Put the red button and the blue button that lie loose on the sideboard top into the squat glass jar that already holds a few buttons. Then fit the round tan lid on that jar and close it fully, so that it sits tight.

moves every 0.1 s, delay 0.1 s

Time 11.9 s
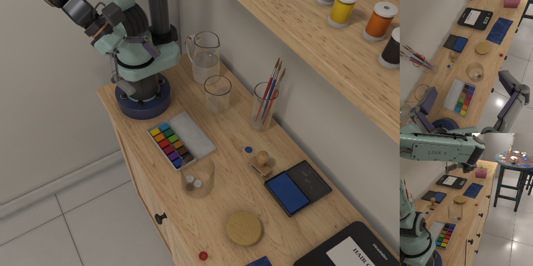C555 R475616361565571474463500407092e437566437

hold
R500500499
R501501497500501501500
R503504492499502503500
R506507485499503505500e515495490
R508511478498505507500e523493485
R510516472498506509500e529492479
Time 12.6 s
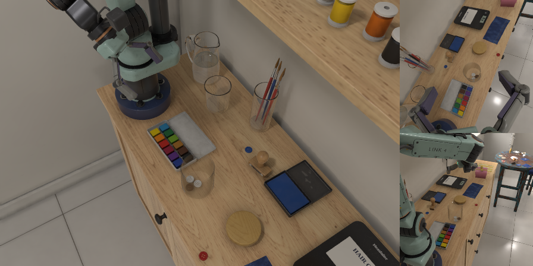C555 R476618357561574472461497408092e441564434

R511522466497507511500e531493473
R513529462497507511500e533495466
R513537458498507512500
R513545455498506511500
R512554454499505510500e529507443
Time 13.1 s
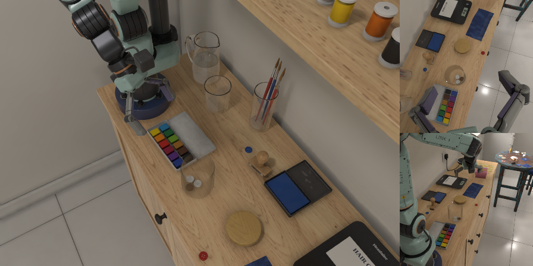C555 R481631341545582464453488413092e455562419

R512562456499505508500e523513439
R511569459500505505500e514519435
R511573464500505502500e506525434
R512575469500505499500e498531434
R512573474500506496500e489536437
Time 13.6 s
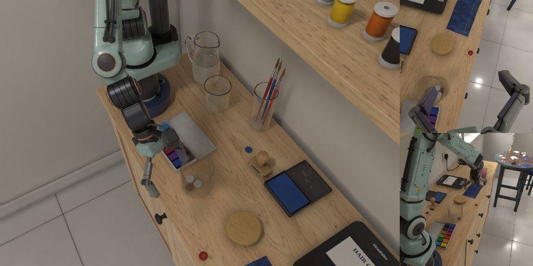C555 R486660323536585462448484416092e461571391

R513568479499507493500e482540442
R514561483499508491500e476542448
R514553486498509489500e471544456
R514543488498510488500e468544463
R512534488497510488500e468542470
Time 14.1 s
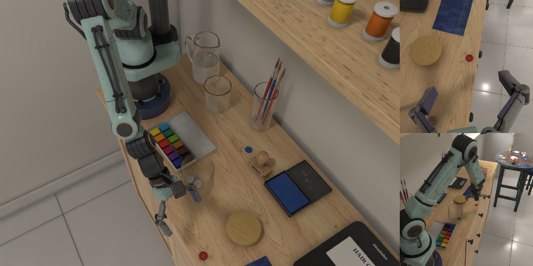C555 R492684316541580457439490422092e454585372

R510525488497510488500e469539477
R507518488497510489500e472534483
R505512490497510490500e476529488
R503507491498508493500e481523492
R502504494498506495500e486516495
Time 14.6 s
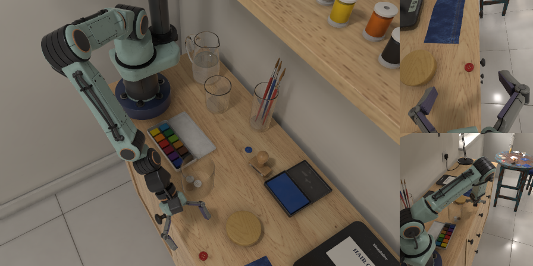C555 R495694311547571447426499433092e440603362

R501502496499504497500
hold
hold
hold
R504505495500500500460
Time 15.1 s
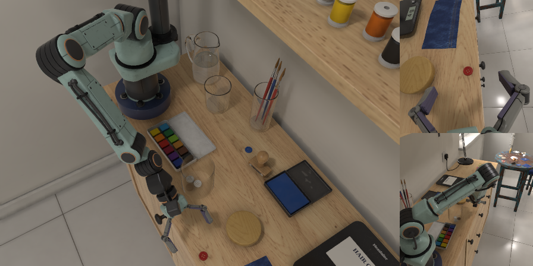C555 R496694310547569445424500435092e438605361

R508511491500500500460
R511517487500500500460
R511520487
R509519489
R506516493
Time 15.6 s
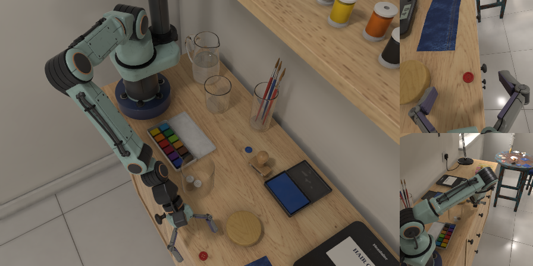C555 R500701306547569445424500435092e441613357

R503510497
R501505499500500500460
R500502500500500500460
R500500500500500500478
R500500500
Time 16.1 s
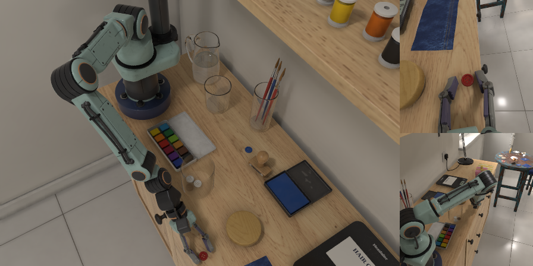C555 R500703305547569445424500435029e442615356

hold
hold
hold
R500500500500500500481
hold
hold
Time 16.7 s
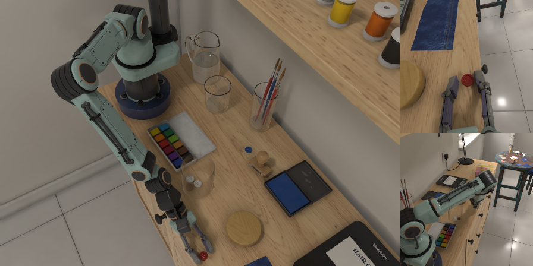C555 R500703305547569445424500435020e442615356

hold
R500493500501498501500
R500481500503496503500
R500465503505493507500
R500451508507490510500
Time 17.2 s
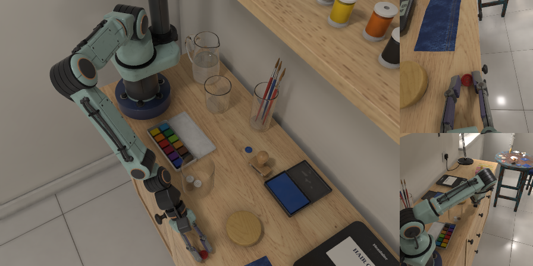C555 R500698305547572448426499432020e443610358

R499445519508487513500
R498446532510486514500
R497455546510485514500
R497465557510486514500
R496473564510486513500
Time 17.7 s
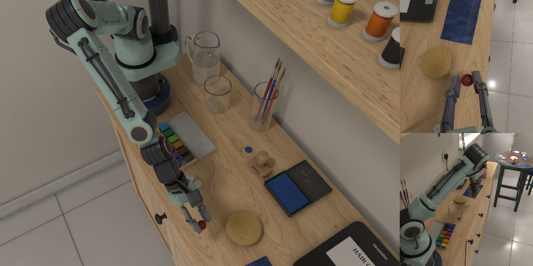C555 R500677319540586467442496419020e446587371

R496477567510486513500
R495482566510487513500
R496488562509487513500
R497498550508488512500
R498508533507490510500
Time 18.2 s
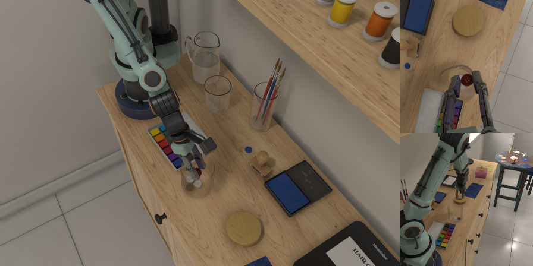C555 R498670346527595485459498409020e451573387

R499513517505493506500
R499510507503496503500
R500505502
hold
hold
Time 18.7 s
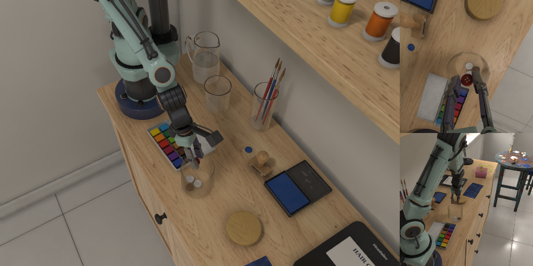C555 R498673350523597491465500406020e453574385

hold
R501510500501500504500
R502520500503500507500
R503533500503500509500
R502540500503500508500
R501544500502500507500
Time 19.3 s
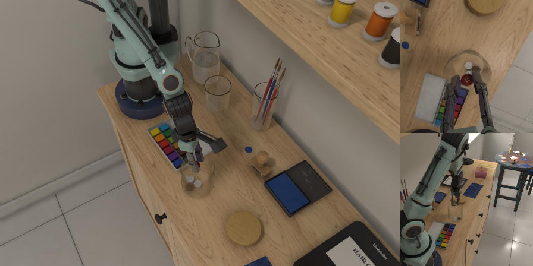C555 R498681350516599494465500406020e457580377

R501544500502500505500e512532469
R500538500501500504500e509529475
R501529500501500503500
R500517500
R500508500
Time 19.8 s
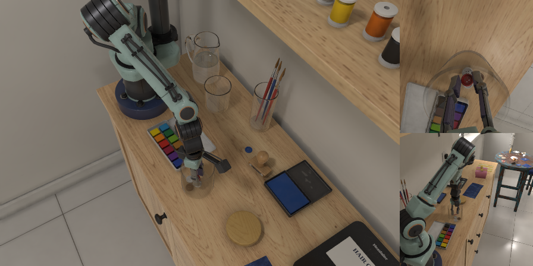C555 R498696350509600497465500406020e461590368

hold
hold
hold
R500500500500500500515
R500500500500500500510
hold
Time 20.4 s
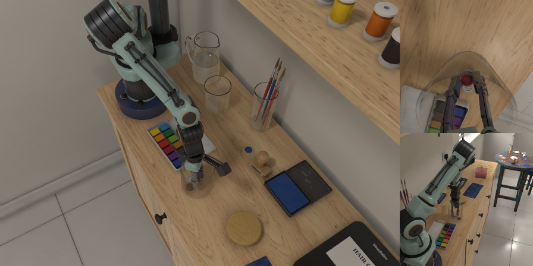C555 R498698350508600497465500406023e461592367

hold
hold
hold
R500493500
R500481500
R500464500
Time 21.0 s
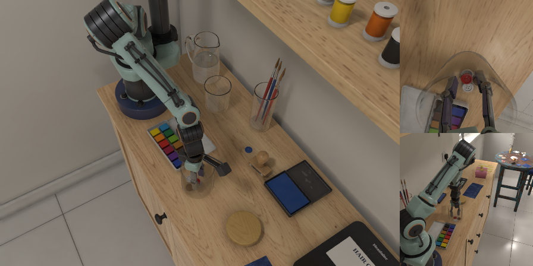C555 R498697350508600497465500406030e461590368

R500449500
R502440503500500499500
R505437507499500497500
R513452517497499492500
R521479529495499486500
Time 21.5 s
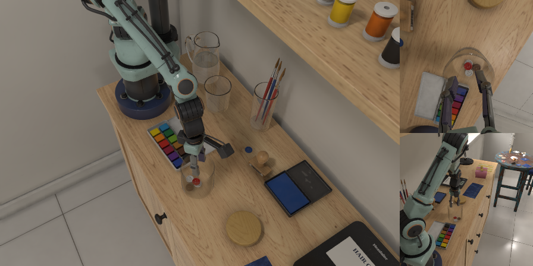C555 R500675351510599496465500406030e457575384

R528507539494498481500
R532524544493498478500
R534531545493497477500
R534533546493497476500e508529462
R534533542493497477500e516542453
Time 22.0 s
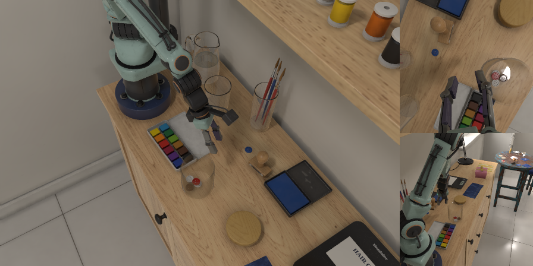C555 R512679367538592487468500405030e458578380

R534533536493497477500e534546457
R529531525494498481500e540547464
R521527513495499485500e529546470
R513519504496500491500e512538476
R507511500e502524485
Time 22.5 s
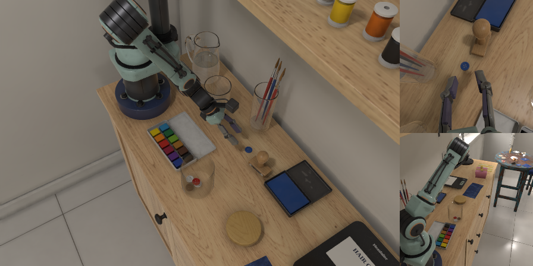C555 R524691379561577482471501404030e469593367

R503504499499500498500e500510494
Re500503498
hold
hold
R506505499
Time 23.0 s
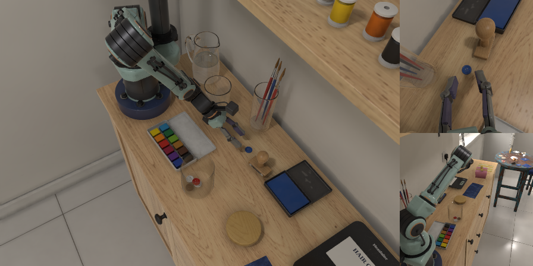C555 R525694379565574480471500404030e469599363

R512511498
R517517496
R517519496
R514519497
R509516498
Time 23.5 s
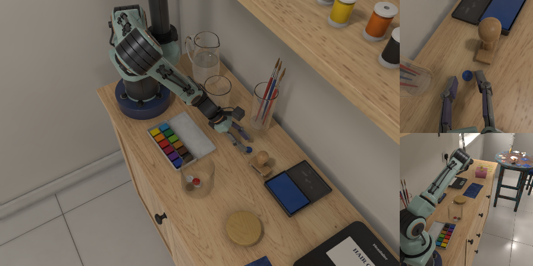C555 R531700378565574480471500404030e475606361

R504510499
hold
R500501500
hold
hold
R500500500500500500480
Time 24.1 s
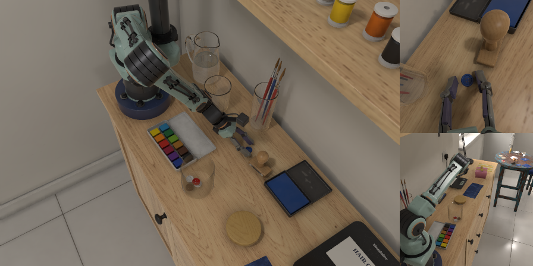C555 R532703378565574480471500404030e476609360

hold
hold
hold
hold
hold
R501494500500500501500
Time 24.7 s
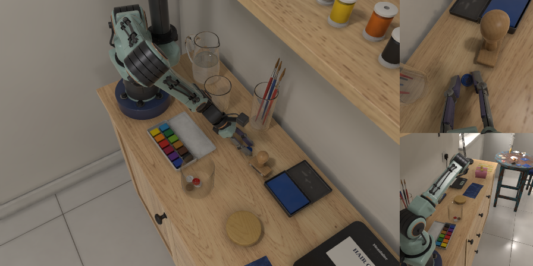C555 R532703378565574480471500404021e476609360

R501482500501500503500
R499466499502501506500
R494452496504501510500
R485446489504502513500
R475447481504502514500
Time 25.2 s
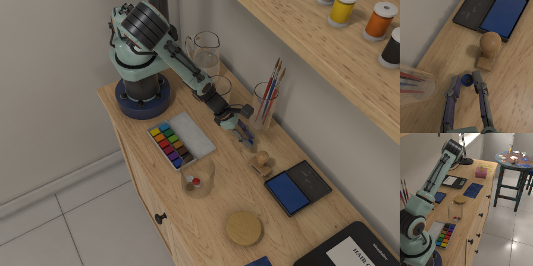C555 R531689376557580483470501405021e474588373

R465455473504503515500
R457464466505502514500
R452473462505502514500
R450477460505502513500
R450482460504502513500
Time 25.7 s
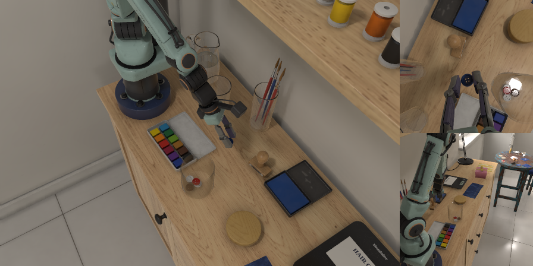C555 R515674364541590486467500406021e463573388

R451486461504502512500
R460495468504501512500
R473507479504501510500
R486513489503501507500e498509484
R495511496
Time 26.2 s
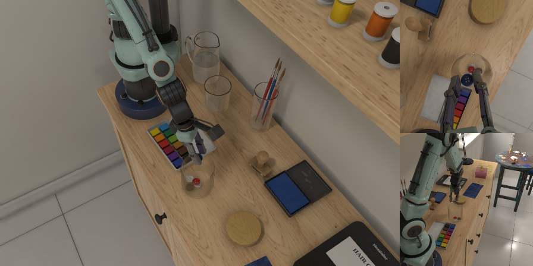C555 R498672350524597492465501406021e457572388

hold
hold
hold
R501510500501500504500
R502521499502500507500
R502533499503500509500
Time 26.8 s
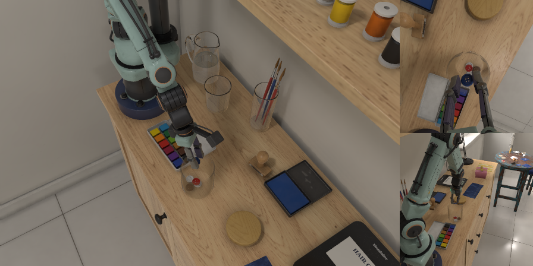C555 R498675350521598492464500407021e458575384

R502540499503500508500
R501544500502500507500
R501544500502500505500
R501537500501500504500
R500529500501500503500
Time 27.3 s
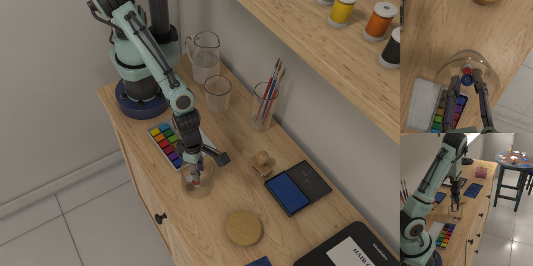C555 R498692350510599496465500407021e465586372

R500517500
hold
R500502500
hold
hold
